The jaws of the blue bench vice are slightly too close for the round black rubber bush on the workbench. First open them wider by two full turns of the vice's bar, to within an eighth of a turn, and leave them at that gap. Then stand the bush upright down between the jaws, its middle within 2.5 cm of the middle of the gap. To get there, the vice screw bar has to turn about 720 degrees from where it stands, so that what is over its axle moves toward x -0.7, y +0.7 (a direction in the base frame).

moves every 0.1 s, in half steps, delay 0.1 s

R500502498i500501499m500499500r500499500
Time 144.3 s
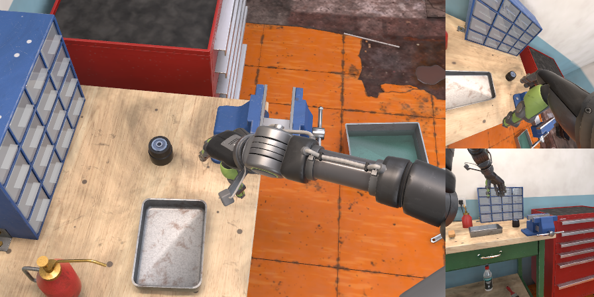C557 R495726386500600500439500579084t516498613i525600610m507602614r489602610l471598591e582670334

Ri501507497m500490501l501493504
Rm500486502r500489503l499492504
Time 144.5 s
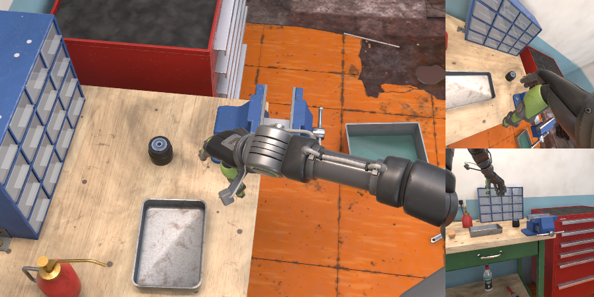C557 R495726386500600500439500579084t516498613i525602609m507599615r489601610l471596592e582670334

Ri501508496m501487501r500486503l495492504
Ri501506497m500486500r498486503l497488504
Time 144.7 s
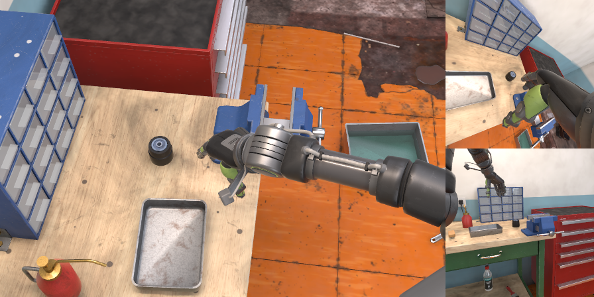C557 R495727386500600500439500579084t516498613i526607607m507590616r489592612l469590595e582670334

Ri501507496m499486499r497486502l497488504
Ri501508495m499486498r498486501l498488503
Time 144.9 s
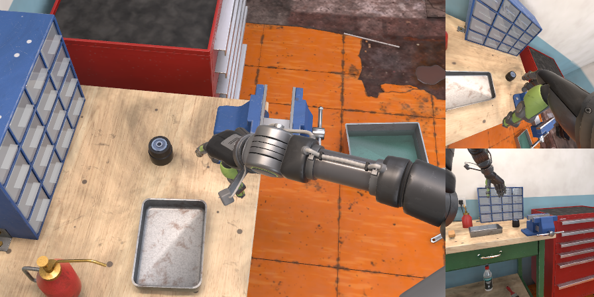C557 R495727386500600500439500579082t516498613i527611604m507581615r487584614l467582598e582670334

Rm499486497r500486500l500488502
Ri501507495m500487496r501486499l502489501
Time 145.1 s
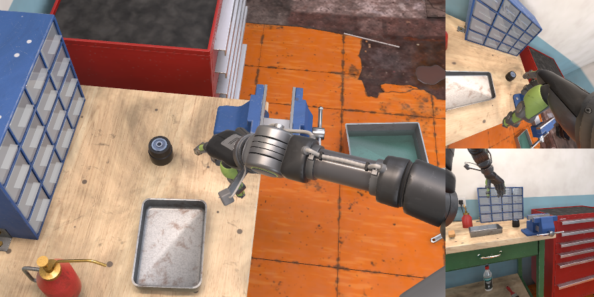C557 R495727386500600500439500579080t516498613i527616601m506572614r486575614l466575599e582670334

Ri501507494m500487495r501486498l503489500
Ri501507494m500488495r501486497l504489499
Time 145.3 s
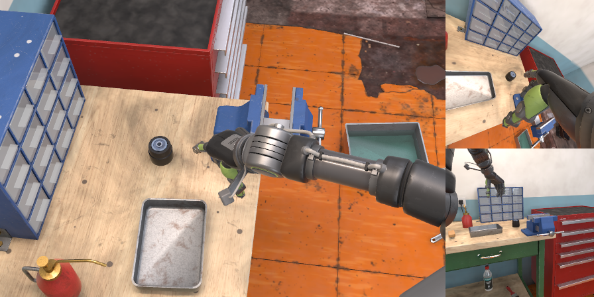C557 R495727386500600500439500579078t516498613i528620598m506564611r487566613l468568599e582670334

Ri501507493m500488494r501487496l504489498
Ri501508492m500489493r500487495l504489498
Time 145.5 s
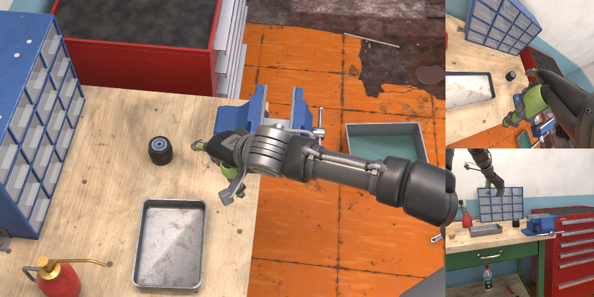C557 R495727386500600500439500579076t516498613i528624594m506556608r488558611l470561598e582670334

Ri500507493m499489493r500490495l503490497
Ri500505495m499490492r500493496l503490496
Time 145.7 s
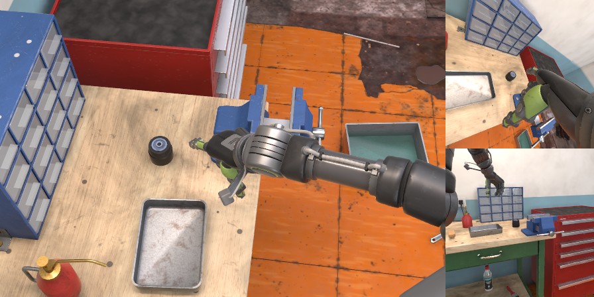C557 R495727386500600500439500579075t516498613i529629589m506549603r487550608l473554597e582670334

Rm499491492r501495496l503491496
R500506498m500494493r500496497l502492496
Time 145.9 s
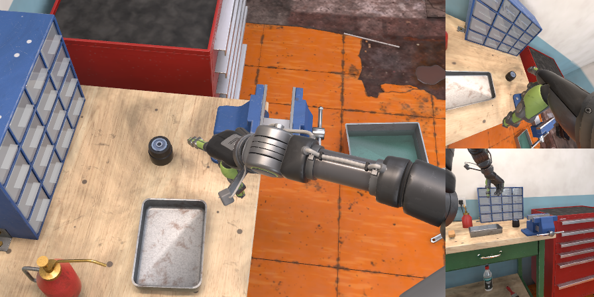C557 R495727386500600500439500579073t516498613i528631587m505543598r488547605l474548594e582670334

R500508496m500497495r500496497l502494496
Rm500499496r500497497
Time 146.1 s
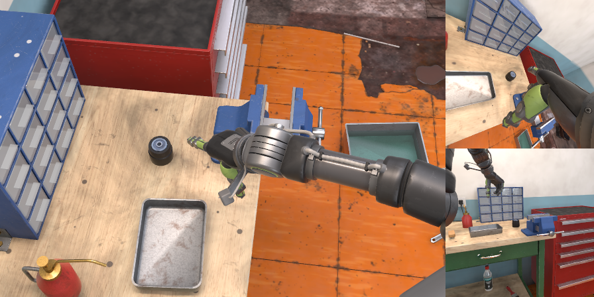C557 R495727386500600500439500579072t516498613i528632587m505541594r488544604l475544592e582670334

R500506498m500499496r500498497l501498498
Rm500499496r500498497l501499498
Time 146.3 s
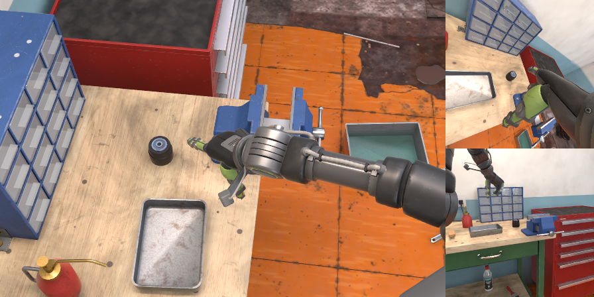C557 R495727386500600500439500579072t516498613i528632587m505540591r488543601l476542590e582670333

Rm500500496r500498497l501499498
R502506500m500500496r500498497l500499498
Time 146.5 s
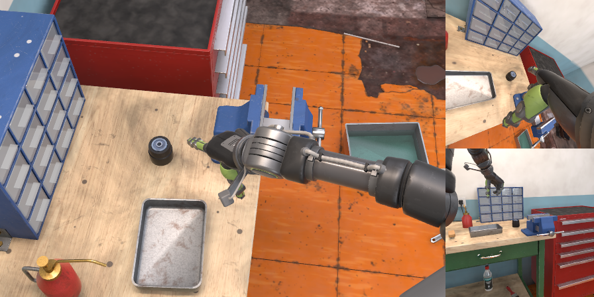C557 R495727386500600500439500579071t516498613i528632587m505540589r488541600l477541589e582670333

R517514510495496505500r500498497l500498497
R539526526489492509500r500498497
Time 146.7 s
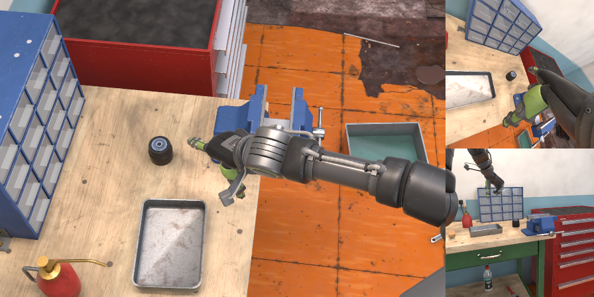C557 R496728386499600498438501579072t516498613i528632587m505540587r488540598l477540587e583670335

R564534545484490516500r500498497l500498497
R577538555478488521500r500499497l500498497
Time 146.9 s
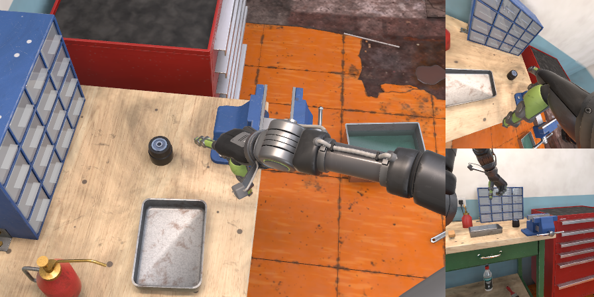C557 R502731391494600493436502576072t516498613i528632587m505540586r488539596l477539586e590669340

R584542561477486523500r500499497l500499497
R583542559478488523500r500499497l501499497
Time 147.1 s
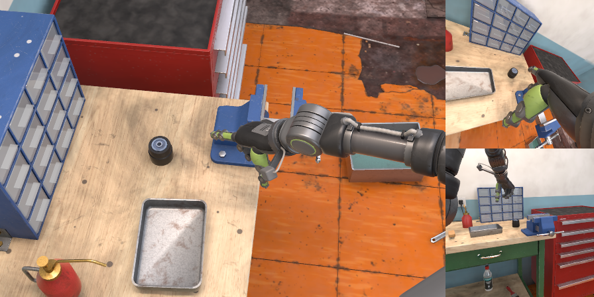C557 R510734397486598484432502573072t516498613i528632587m505540586r488538594l477538583e601671349

R585544558478490523500r500499496l501499497
R585544556478492523500l500499497
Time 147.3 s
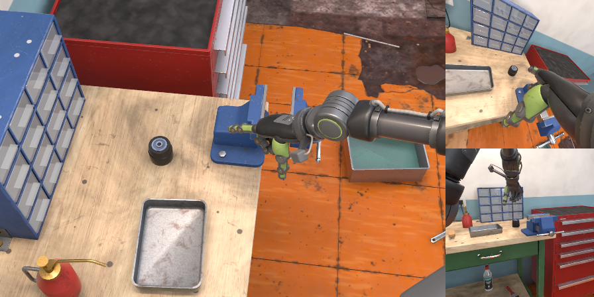C557 R519738403479595476429502570072t516498613i528632587m505540586r488537591l477537582e612677358

R583544557480492522500r500499496l500499497
R583544557483494524500r500499496
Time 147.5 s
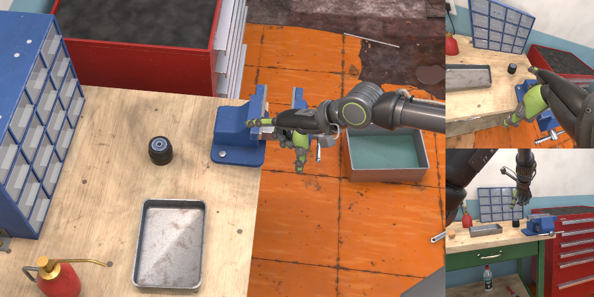C557 R528743409472591468427501568072t516498613i528632587m505540586r488537589l477537579e623685364

R583542555485496526500r500499496
R584544550485498524500r500500496l500500499
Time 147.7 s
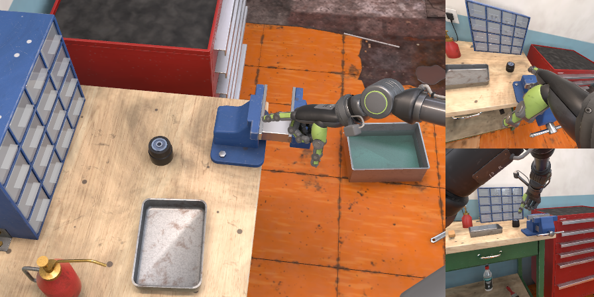C557 R536747415464586463425497567072t516498613i528632587m505540586r488537587l477536578e632695368

R584548549485498524500r500500496
R584550547487500526500
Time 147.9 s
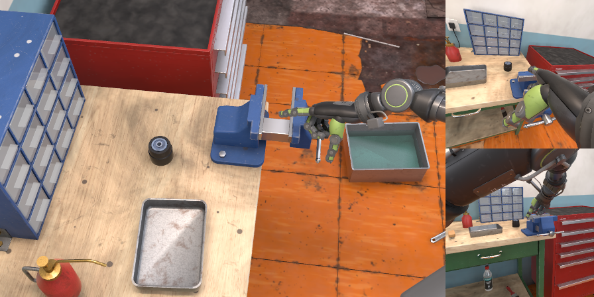C557 R545751420457580458425494566072t516498613i528632587m505540586r488537584l477536578e638705369

R584554543489500527500
R583558537491502527500
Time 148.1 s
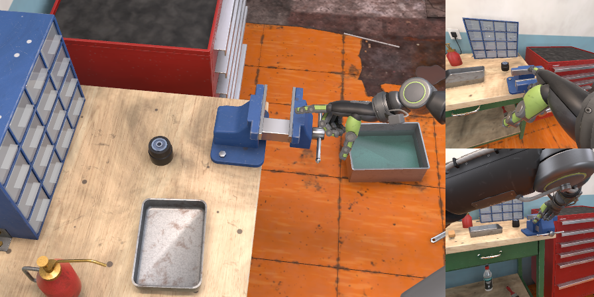C557 R554757425449573455426490567072t516498613i528632587m505540586r488537583l477536577e643714369

R579566525493502527500
R574574509495504527500
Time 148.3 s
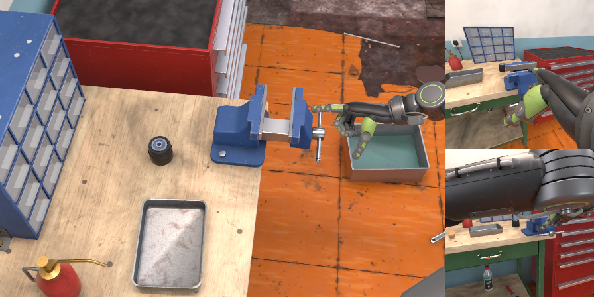C557 R562763428441566453428484568072t516498613i528632587m505540586r488537583l477536577e645721369

R550576478497504527500
R520576447497504527500
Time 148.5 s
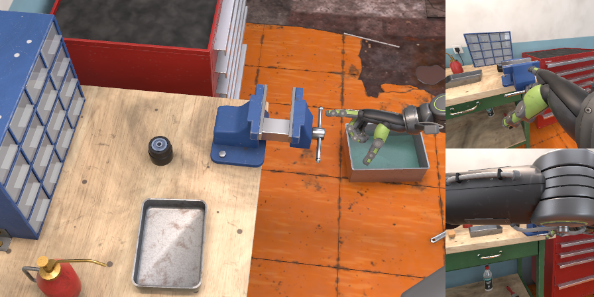C557 R568771427434560454431478569072t516498613i528632587m505540586r488537583l477536577e648726367

R494562434499504524500
R479544438500504518500
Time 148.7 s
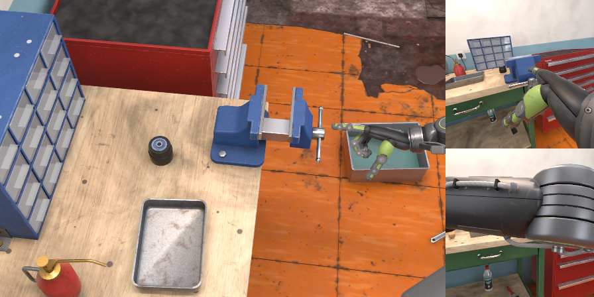C557 R568777420429553454435472570072t516498613i528632587m505540586r488537583l477536577e651731363

R479526460501502512500
R490512483
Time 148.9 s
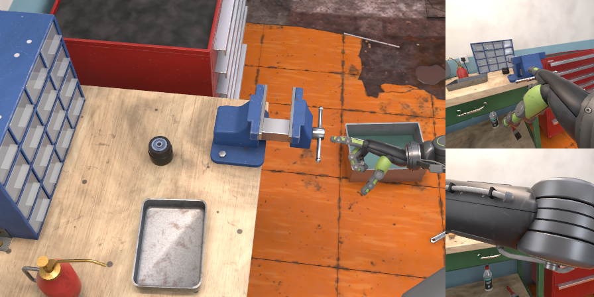C557 R566780415425550455437469571072t516498613i528632587m505540586r488537583l477536577e652733361

R496502498500500500500
hold
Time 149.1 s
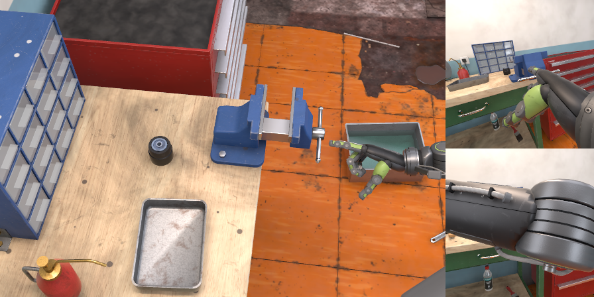C557 R566780415425549455437469571072t516498613i528632587m505540586r488537583l477536577e652733361

hold
R500502498
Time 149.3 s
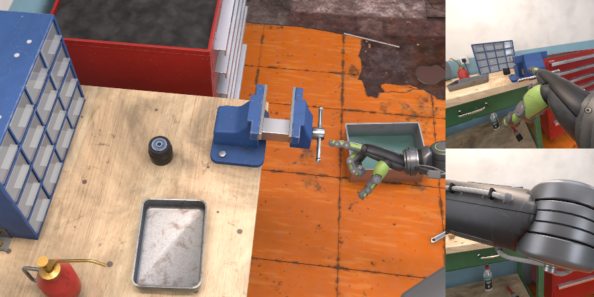C557 R566780415425549455437469571072t516498613i528632587m505540586r488537583l477536577e652733361

R498502498
R482502500
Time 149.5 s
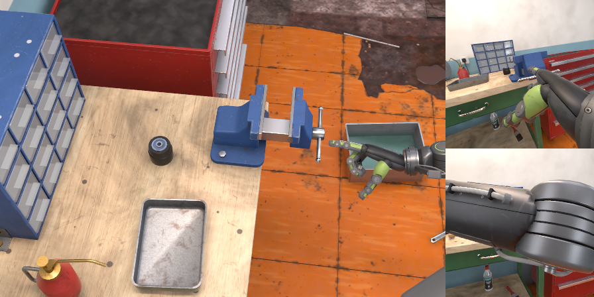C557 R566780415425549455437469571072t516498613i528632587m505540586r488537583l477536577e653733361

R464500500
R454506499
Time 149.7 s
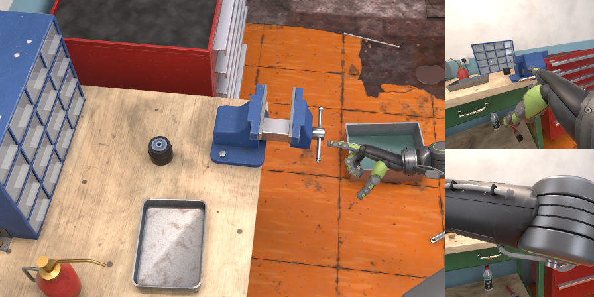C557 R562780415425549455437469571072t516498613i528632587m505540586r488537583l477536577e650730364

R455516495
R467528492
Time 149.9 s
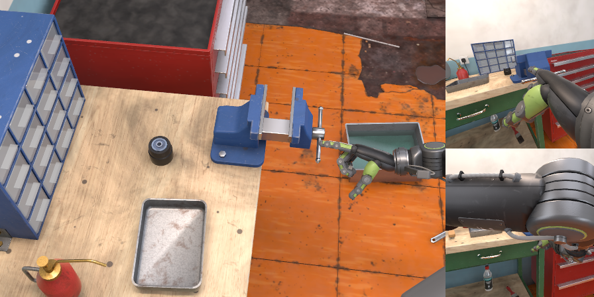C557 R558781414426549455437469571072t516498613i528632587m505540586r488537583l477536577e645725369

R484536488
R496548486
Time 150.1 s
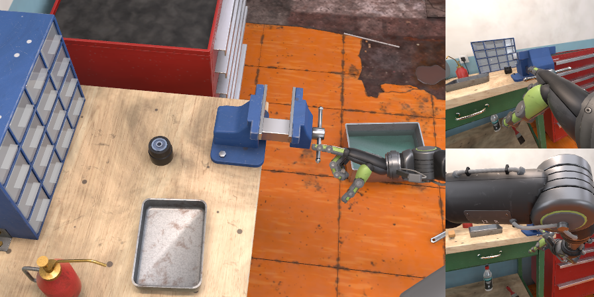C557 R556785413426549455437469571072t516498613i528632587m505540586r488537583l477536577e643725371

R499560490
R503574510i498498502
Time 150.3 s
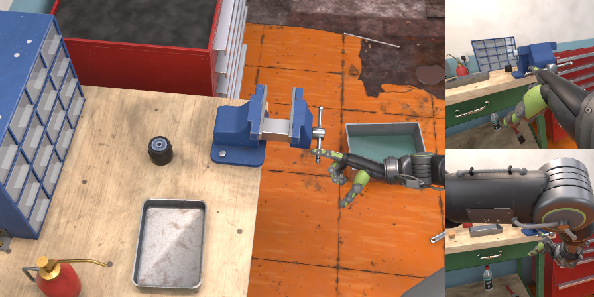C557 R556790412425549456437468571073t516498613i532634583m505540586r488537583l477536577e640726373

R506582532i494496505
R508574553i491495506
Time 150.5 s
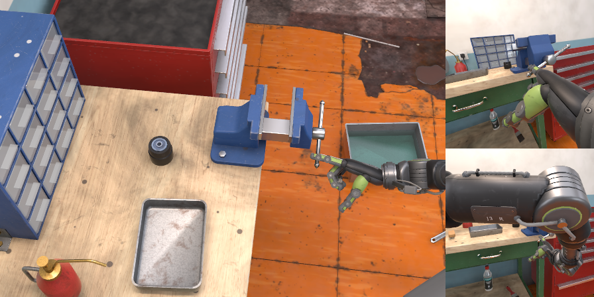C557 R556797415425549456437467570072t516498613i533633585m505540586r488537583l477536577e633729377

R510558571i490493508
R512530583i490493507
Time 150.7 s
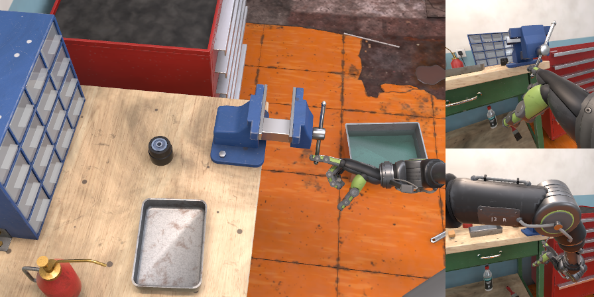C557 R557803422425549455437467570070t516498613i530628591m505540586r488537583l477536577e625734380

R510502587i490498501
R509472579i493506493
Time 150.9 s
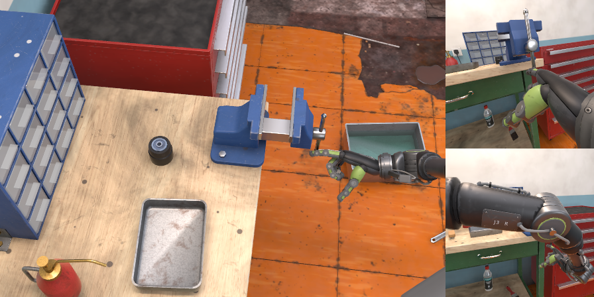C557 R559804431426550455436468570067t516498613i525623595m505540586r488537583l477536577e618740381

R510448569i497509490
R508428551i503510491
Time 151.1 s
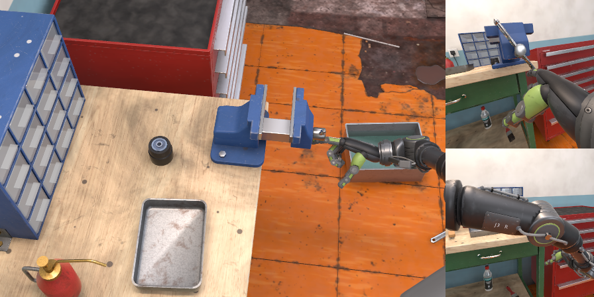C557 R560799438426550455436469570068t516498613i521625593m505540586r488537583l477536577e614743381

R506414534i510509491
R503408506i511508490
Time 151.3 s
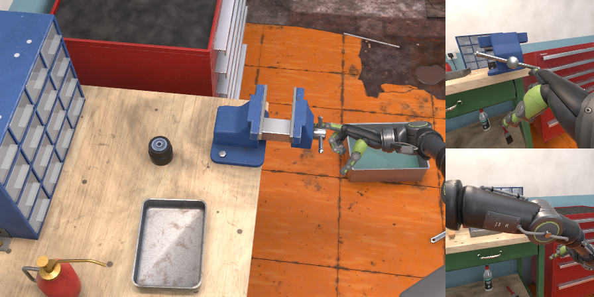C557 R560792441426550455436470571071t516498613i522630589m505540586r488537583l477536577e616738382

R502408480i511506492
R498420450i510503495
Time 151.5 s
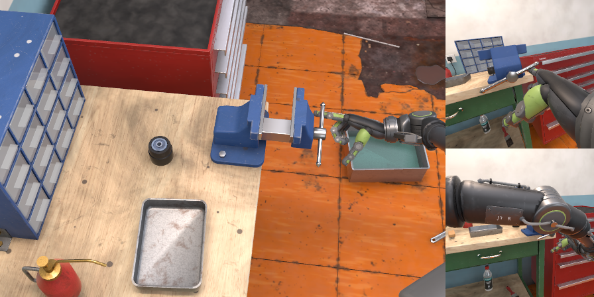C557 R560783440426550455437470572072t516498613i526632586m505540586r488537583l477536577e622728381

R494438430i510503495
R490464415i510503495
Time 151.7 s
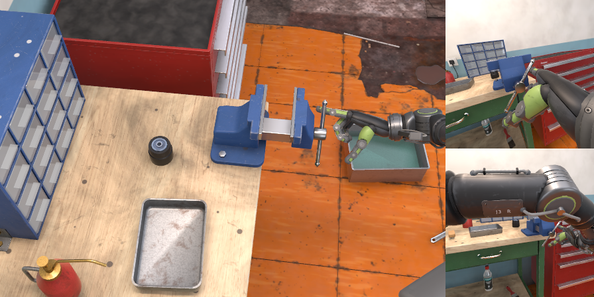C557 R560777434425549456437470572073t516498613i528634584m505540586r488537583l477536577e631721378

R489488409i510502495
R485518409i507501497
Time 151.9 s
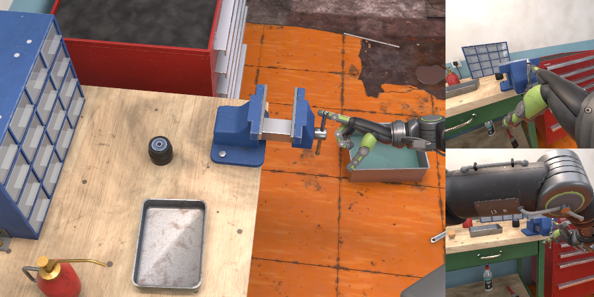C557 R559775426425549456438470572074t516498613i532637579m505540586r488537583l477536577e640720373

R486542417i504499501
R488566435i499497505
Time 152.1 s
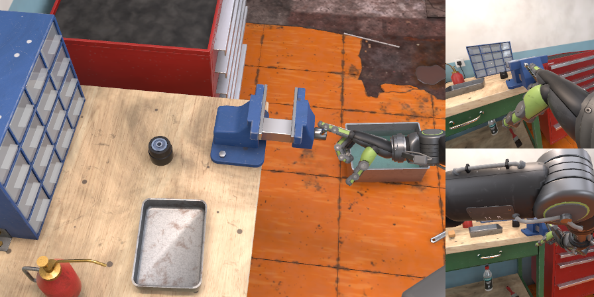C557 R558778418424549456438469572075t516498613i535638577m505540586r488537583l477536577e645723369

R493582455i494494510
R498592484i489493511
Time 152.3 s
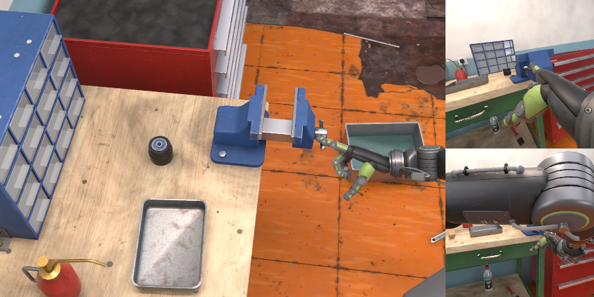C557 R557785413424548456438468572075t516498613i534638578m505540586r488537583l477536577e643725370

R501596510i489493511
R504590536i489492510
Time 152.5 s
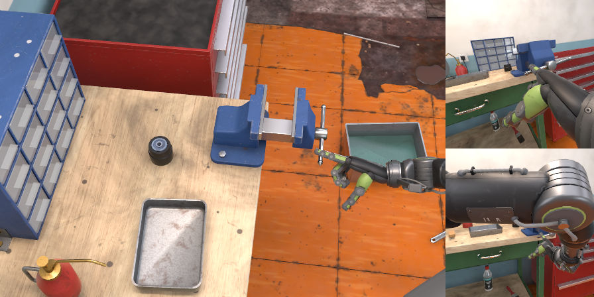C557 R558793413424549456438467571073t516498613i530635583m505540586r488537583l477536577e637727375

R507578558i490492509
R509552575i490494506
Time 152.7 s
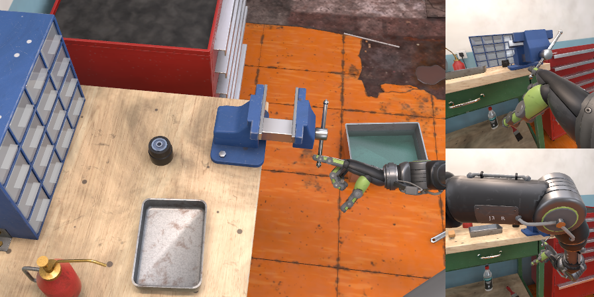C557 R559801419425549456437467570071t516498613i528630589m505540586r488537583l477536577e629731379

R510528585i492498501
R510498585i496504495
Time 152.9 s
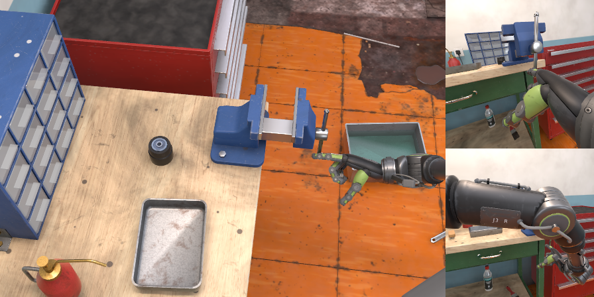C557 R560804427426550455436468570068t516498613i524625593m505540586r488537583l477536577e621737381

R509472579i501505495
R507446564i506506494
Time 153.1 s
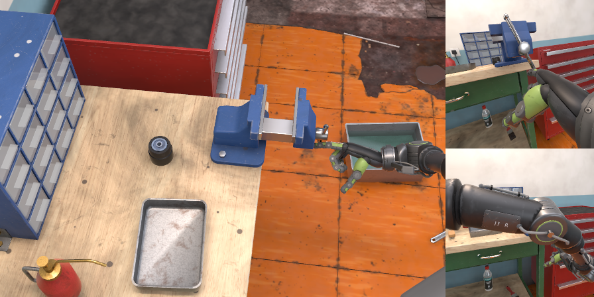C557 R561801435426550455436469570069t516498613i523626593m505540586r488537583l477536577e616742381

R504428548i510506493
R501414524i510505493
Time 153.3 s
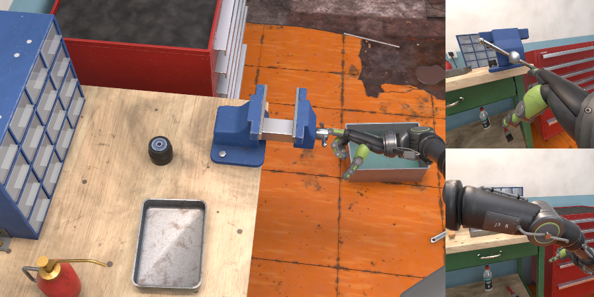C557 R562795440426550455436470571069t516498613i524627592m505540586r488537583l477536577e615740381

R500406498i510506493
R497410470i511508490
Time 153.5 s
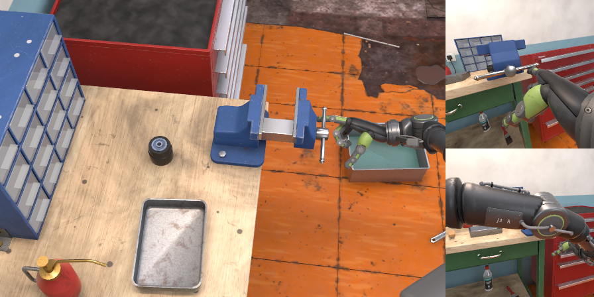C557 R562786441426550455437470572070t516498613i528629590m505540586r488537583l477536577e620731382

R494424446i511507490
R491446427i509505491
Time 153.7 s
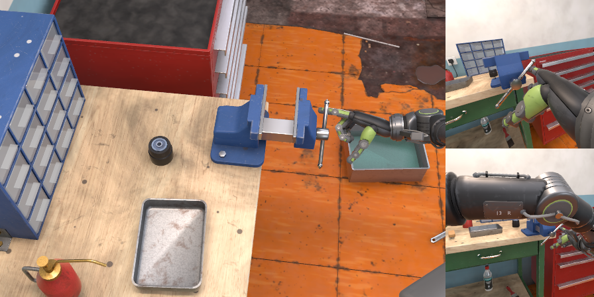C557 R562779437425549456437471572073t516498613i531634583m505540586r488537583l477536577e628723379

R488466413i506502496e579468456
R485496409i501497504e568492458
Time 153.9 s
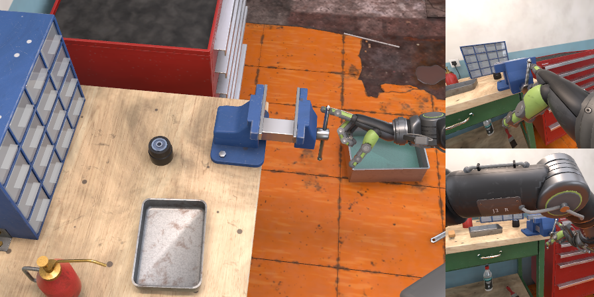C557 R561775429425549456438470572075t516498613i533638577m505540586r488537583l477536577e637719374

R486520411i497492511e554512463
R487542425i494492511
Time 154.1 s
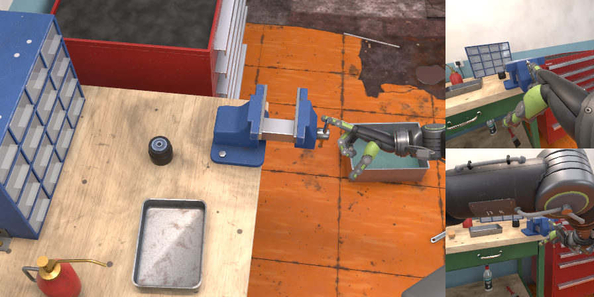C557 R560776420424549456438469572074t516498613i532637578m505540586r488537583l477536577e643720370

R489556443i492492511
R494554466i492492510
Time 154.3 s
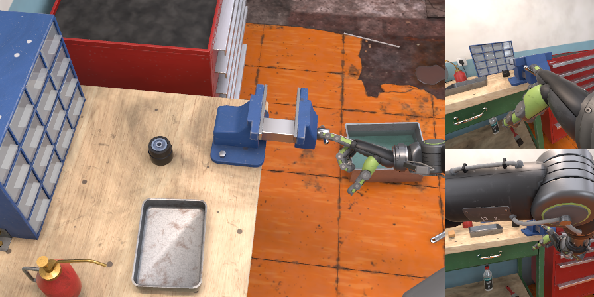C557 R559781414424549456438468572073t516498613i528635582m505540586r488537583l477536577e645723369

R500546482
R517530492i497492509
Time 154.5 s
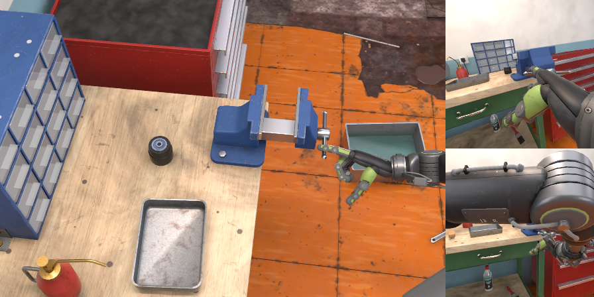C557 R559785412425549456438468571072t516498613i525631587m505540586r488537583l477536577e644724370

R536512494i502493508
R544498495i505496505
